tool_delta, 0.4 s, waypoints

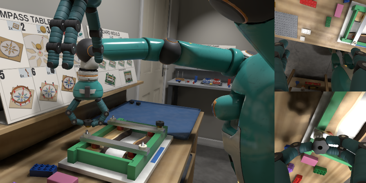R -143 248 673, 1 100 0, 99 -1 16, 22, tips 0 -22 129, 12 18 130, -12 17 130. L -94 20 393, 0 100 0, 20 0 98, 126, tips 0 75 145, 12 -74 147, -12 -74 147. Base. Camera 1218, 1 19 98, 100 -5 0

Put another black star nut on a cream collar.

R501499505501500500485t500507497i500494497m500494497 L500501500 B500500500
